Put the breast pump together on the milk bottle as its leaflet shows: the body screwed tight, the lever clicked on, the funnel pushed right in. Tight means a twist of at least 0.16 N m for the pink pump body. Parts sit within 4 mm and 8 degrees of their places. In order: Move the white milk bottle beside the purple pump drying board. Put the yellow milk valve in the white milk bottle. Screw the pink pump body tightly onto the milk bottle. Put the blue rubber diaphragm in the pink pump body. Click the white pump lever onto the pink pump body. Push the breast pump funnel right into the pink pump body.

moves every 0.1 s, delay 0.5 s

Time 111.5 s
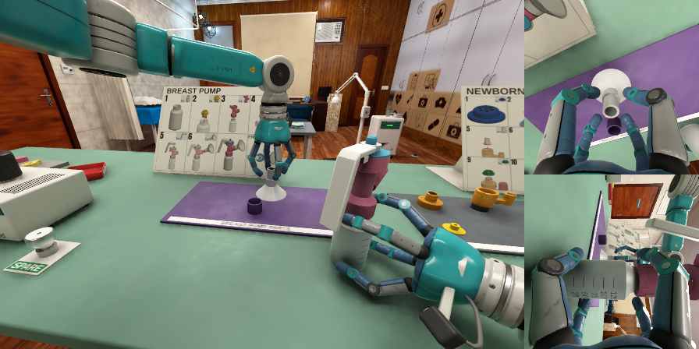C523 R537550312430506572548430552098t500444623i555500623m500555623r445500623e581547202 L507548368501600500597499525046t500530623i530500623m500471623r471500623e441484339 E536523

R537453514510490512500 Lt500496497i492500496m500508496r508500496
R535451516511489513500 Lt500492494i487500492m500514492r514500491
R533451515511489513500 L500495500t500490494i484500491m500516492r516500491
R531454514509491511500 L500479499i485500492
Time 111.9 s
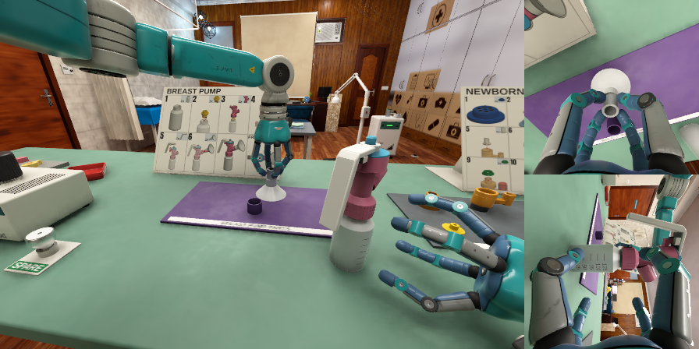C523 R550544305429502570549430552098t500444623i556500623m500555623r444500623e587546195 L507548368501600500597499525022t500517623i518500623m500482623r483500624e441484339 E536523

R526460513506493508500 L501461498499499498500t500491496
R515474507504496504500 L507451493494494492500t500492496
L514453486489488485500
L525461477485484480500
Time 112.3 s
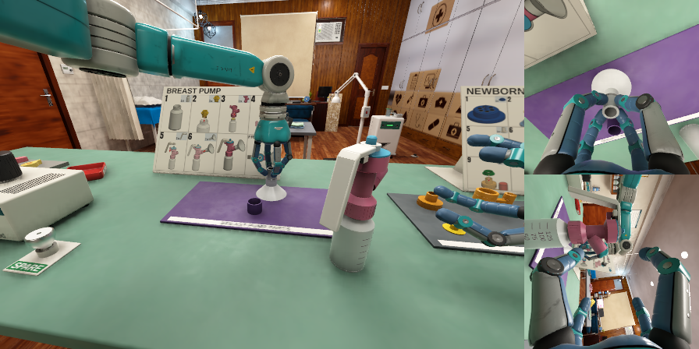C523 R567524310421479557554432550098t500444623i556500623m500556623r444500623e591540207 L507548368501600500597499526017t500514622i516500623m500484622r486500622e441484339 E536523

R499499499 L533471469481482478500
L537475466477482477500
L537476465475483478500
L537476465474484479500
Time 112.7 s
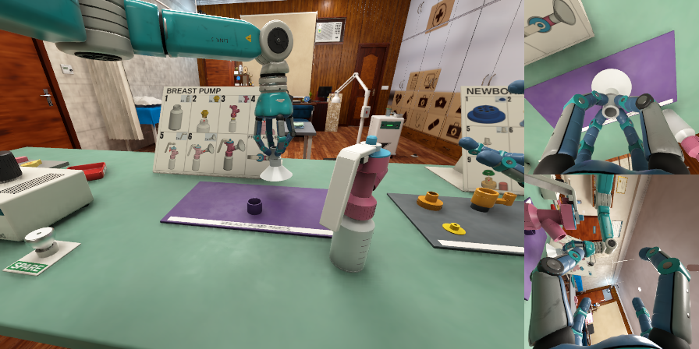C523 R576510314419466548556433549098t500444623i556500623m500556623r444500623e594529221 L510532366510599494594492532017t500514622i516500622m500484622r486500622e439478339 E536523

L537476466472485480500
L537477467471487481500
L537478467472489482500
L535478468477493487500
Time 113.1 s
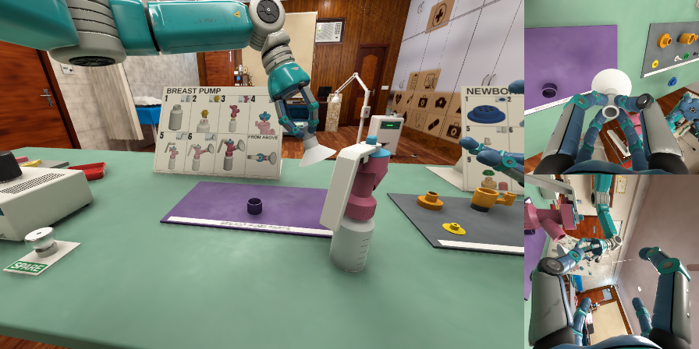C523 R576510314419466548556433549098t500444623i556500623m500556623r444500623e594529221 L525519353545585473577478560017t500514622i516500622m500484622r486500622e435480339 E536523

L531479470485496491500
L519487481493498495500
hold
hold
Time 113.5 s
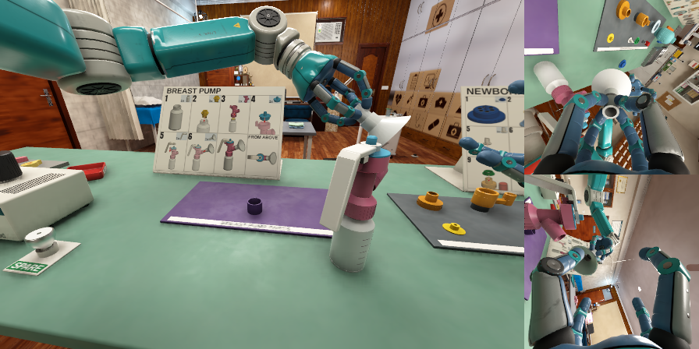C523 R576510314419467548556433549098t500444623i556500623m500556623r444500623e594529221 L545507336576547456554492584017t500514622i516500622m500484622r486500622e437493337 E536523

L499499500500500500500
R498498500
R488494507500500501500e498498504 L499498499
R477490513
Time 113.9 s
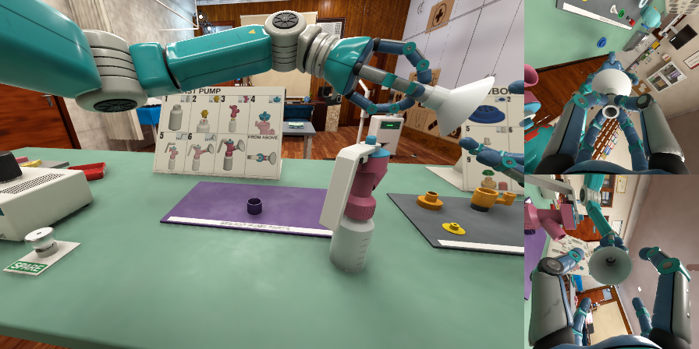C523 R576510314419467548556433549098t500444623i556500623m500556623r444500623e594529221 L554501328581534453550500586017t500514622i516500622m500484622r486500622e441496337 E536523

R473488515
R474488514
R478489511
R482491508
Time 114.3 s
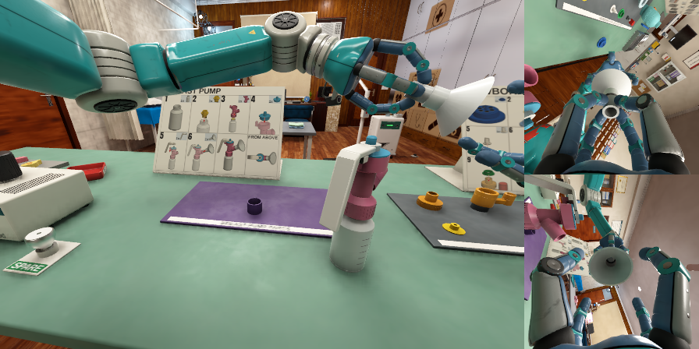C523 R575510315419466548557433549098t500444623i556500623m500556623r444500623e594529221 L554502328581534453550500586017t500514622i516500622m500484622r486500622e441496336 E536523

R490494504
hold
hold
hold
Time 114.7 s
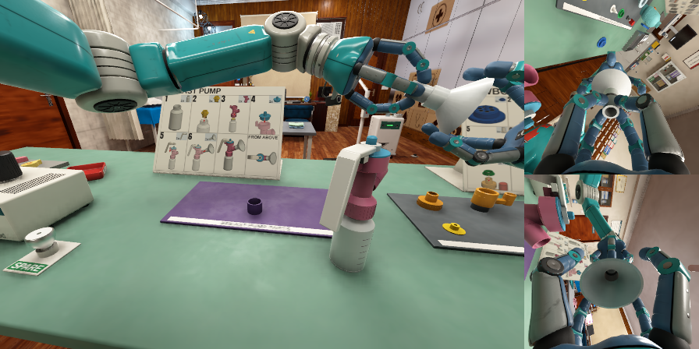C523 R564505321419466548557434549098t500444623i556500623m500556623r444500623e590528225 L554501328581534453550500586017t500514622i516500622m500484622r486500622e441496336 E536523

hold
R499499500500499500500t500508500i495500500m500496500r505500500
Rt500515500i487500500m500488500r513500500
R498499500i487500500m500488500
Rt500507500i487500500m500488500r512500500
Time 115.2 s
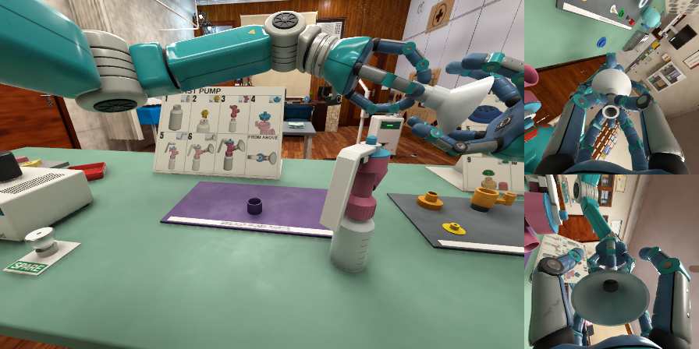C523 R561504323419466548557434549098t500444623i556500623m500556623r444500623e588528227 L554502328581534453550500586017t500514622i516500622m500484622r486500622e441496336 E536523

Ri488500500m500488500r512500500
Rt500501500i488500500m500488500r512500500
Rt500509500i488500500m500488500r512500500
Rt500511500i488500500m500488500r512500500
Rt500511500i489500500m500488500r512500500
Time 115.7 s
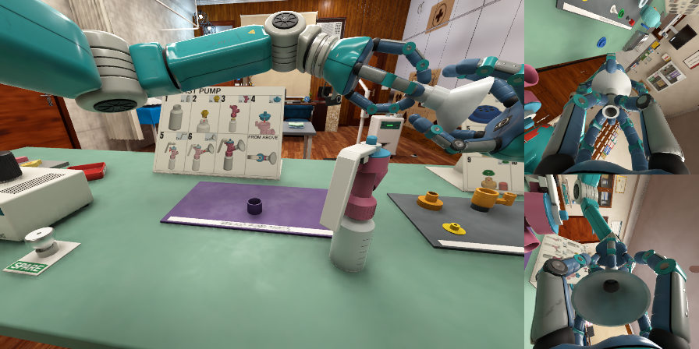C523 R560504323419466547556434549077t500456623i546500623m500547623r454500623e588527228 L554502328581534453550500586017t500514622i516500622m500484622r486500622e441496336 E536523

Rt500512500i489500500m500488500r512500500
Rt500511500i488500500m500487500r512500500
Rt500511500i494500500m500492500r507500500
Rt500502499i496500498m500495498r505500498
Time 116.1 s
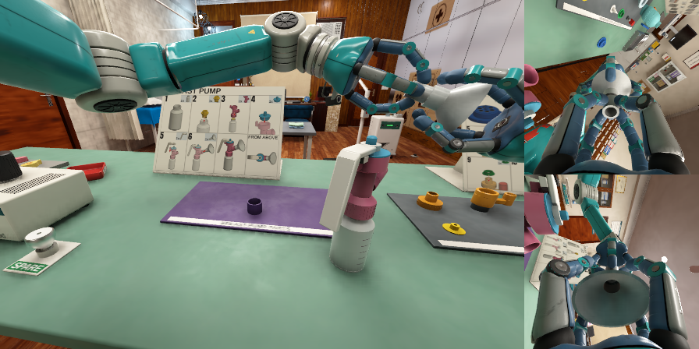C523 R560504323419466547556434549060t500460623i533500623m500534623r467500623e588527228 L554502328581534453550500586017t500514622i516500622m500484622r486500622e441496336 E536523

Rt500505497i486500493m500486493r515500493
Rt500511494i478500489m500478488r522500488
Rt500513494i478500489m500478488r522500488
Rt500510496 Lt500494497i489501494m501511494r511501494
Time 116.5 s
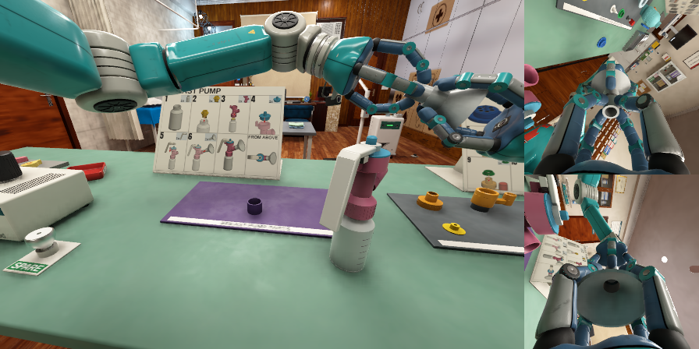C523 R560504323419466547556434549033t500475623i522500623m500522624r478500624e588527228 L554502328581534453550500586017t500514622i516500622m500484622r486500622e441496336 E536523

Rt500508496i481500491m500481490r519500490 Lt500498499i496500498m500504498r504500498
L499498499t500501500i501500500m500499500r499500500
Lt500502500i502500500m500498500r498500500
L499498498t500503500i503500500m500497500r497500500
Lt500504500i504500500m500496500r496500500
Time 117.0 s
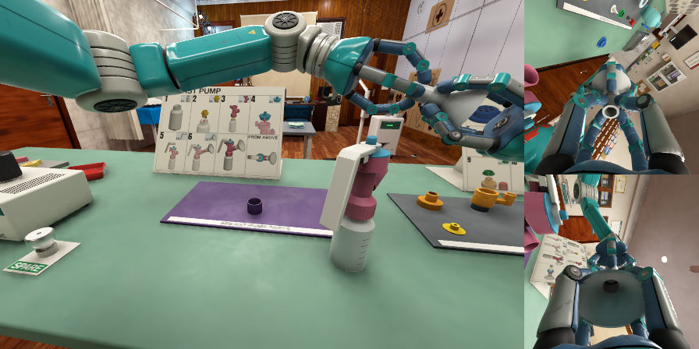C523 R560504324419466547557434549023t500481621i518500621m500517621r482500621e588527228 L554502328581534453550500586017t500514622i516500622m500484622r486500622e441496336 E536523

R501499498501501499500 L498498499500500501500t500512501i513500500m500488501r487500501
R511504489502502493500 L488496501502499508500t500520501i520500500m500480501r479500501
R519510479502503486500 L478494500504498516500t500525500i524500500m500476500r474500500
R512511473505503475500 L480495493506495526500t500518500m500482500
R500510471507503465500e533496470 L485500486509493535500t500510500
R495508471508501462500e535489472 L488502483511491539500t500504500
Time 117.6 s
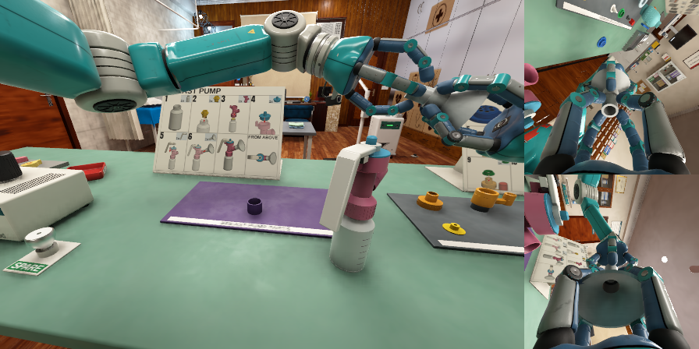C523 R560504323419466547556434549023t500481620i518500621m500517621r482500621e588527228 L554501327581534453550500586026t500519622i520500623m500480622r482500623e441496336 E536523

R494509472508499462500 L489503483512489538500m500498500r498500500
R491509474508495461500t500508497i481501491r519501491 L490503483514487537500
R488510477507493462500i481501491r519501491 L490503483516487536500
R482512489505493471500i481501491r519501490 L488504481515488530500
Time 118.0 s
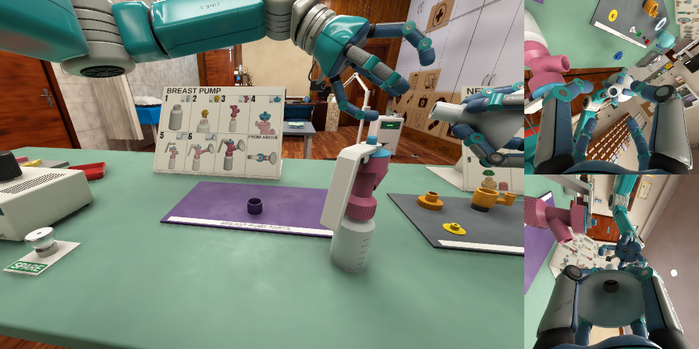C523 R565509315414488550536417542023t500481620i518500621m500517621r482500621e595529220 L546501326569560460544509589074t500544623i543500623m500457623r457500623e438484339 E536523

R478513501502494481500i481501490r519501490 L487504481512490523500
R483507504501497490500i481502490r519502490 L491502488507495513500
Ri481502491m500482491r519502491
R499499499i481502491r519502491 L499498498500500501500
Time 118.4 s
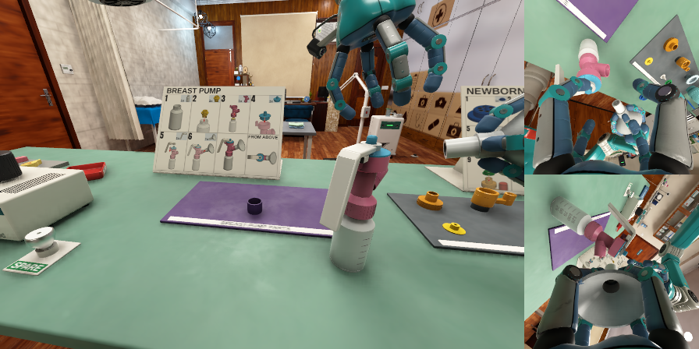C523 R562515303418532548481407531023t500481620i518500621m500517621r482500621e609522210 L540504319528595485522510597079t500546623i546500623m500454623r454500623e451461338 E536523

R499498500i481502491r519502491 L499498499
Ri481502491r519502490 L500501500
Ri481502491r519502490 L500515499500499500500
Ri481502490r519502490 L500529499
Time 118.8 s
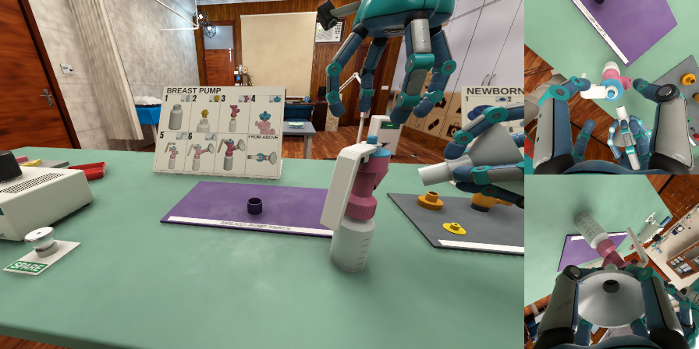C523 R555521302426550545457414526023t500481621i518500621m500517621r482500621e612517212 L536506314501600501509499600079t500546623i546500623m500454623r454500623e465452332 E536523

Ri481502490r519502490 L500533499
Ri481502490r519502490 L500529499
Ri481502490r519502490 L500516498
Ri481502490r519502490
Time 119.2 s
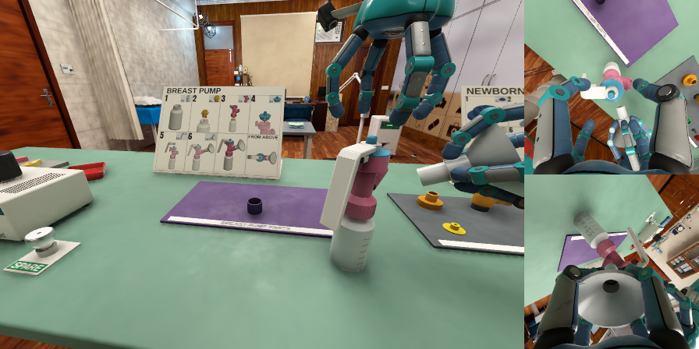C523 R555521302426550545457413526023t500481621i518500621m500517621r482500621e612517212 L536507314500600501509499600079t500546623i546500623m500454623r454500623e466452332 E536523

Ri481502490r519502490 L499499499
Ri481502490r519502490
Ri481502490r519502490 Lt500496500i496500500m500504500r504500500
Ri481502490r519502490 Lt500488500i488500500m500512500r512500500
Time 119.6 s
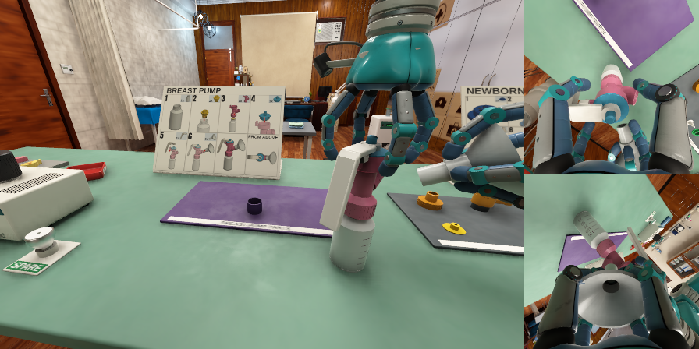C523 R555521302426550544457413526023t500481621i518500621m500517621r482500621e612517212 L536521314500600500508500600079t500546623i546500623m500454623r454500623e467459333 E536523

Ri481502490r519502490 Lt500488500i488500500m500512500r512500500
Ri481502490r519502490 Lt500488500i488500500m500512500r512500500
Ri481502490r519502490 Lt500488500i488500500m500512500r512500500
Ri481503490r519503490 Lt500488500i488500500m500513500r512500500
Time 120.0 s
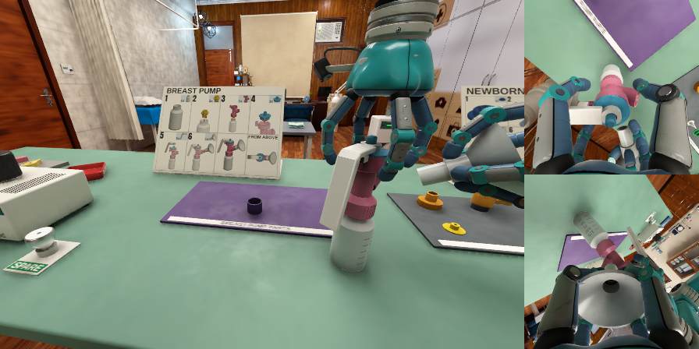C523 R555521302426550545457413526023t500481621i518500621m500517621r482500621e612517212 L536522314500600501508499600079t500546623i546500623m500454623r454500623e467460333 E536523

Ri481503490r519503490 L499498499t500488500i488500500m500513500r512500500
Ri481503490r519503490 Lt500498499i498500499m500503499r503500499
Ri481503490r519503490 L499500499500503500500t500492496i489500495m500512494r510500495
Ri481503490r519503490 L499500499500517500500t500486493i480500491m500521490r518500491
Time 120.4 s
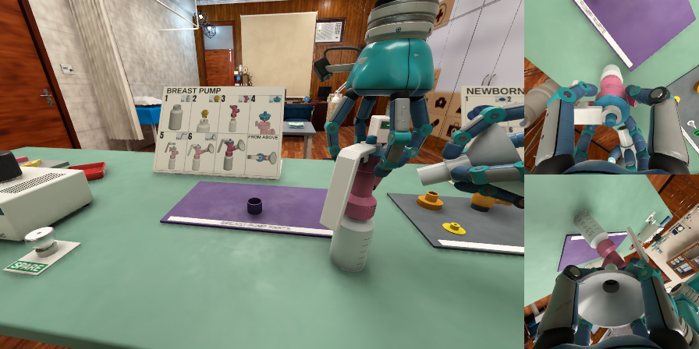C523 R555521302426550545457413526023t500481621i518500621m500517621r482500621e612517212 L536521314500600501508499600052t500532623i533500623m500467623r466500623e467460333 E536523

Ri481503490r519503490 L499499499500532500500t500482492i475500489m500526488r523500489
Ri481503490r519503490 L499498499500539499500m500525489
Ri481503490r519503490 L499498499500541499500r521500491
Ri481503490r519503490 L500498500500541500500t500484493
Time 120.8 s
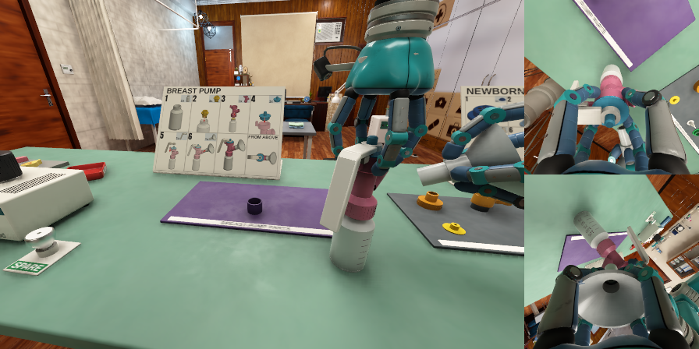C523 R555521302426550545457413526023t500481621i518500621m500517621r482500621e612517212 L536521314500600501508499600044t500528624i530500624m500471625r472500624e467460333 E536523

Ri481503490r519503490 L500498500500541500500
Ri481503490r519503490 L499498499500541500500e500500500
Ri481503490r519503490 L499498499500538500500
Ri481503490r519503490 L500498499500523499500
